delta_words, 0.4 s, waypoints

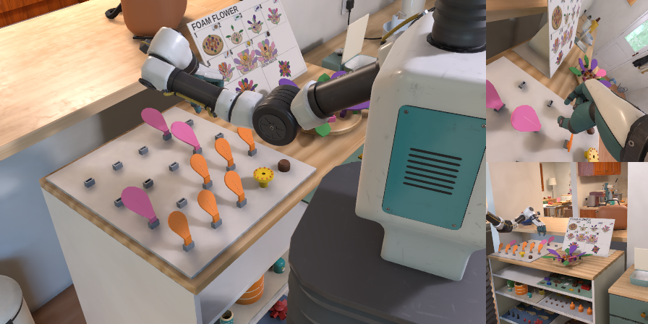R -112 628 1109, 3 100 -1, 62 -1 78, 15, tips 15 26 125, 16 69 125, 6 43 74, -10 40 66, -21 39 59. Base. Camera 774, -1 59 81, 100 2 0

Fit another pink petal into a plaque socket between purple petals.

R left 23 down 52 near 23 tipaway 1 cw 1 tipleft 1t500500500i500500500m500500500r500501499l500500500
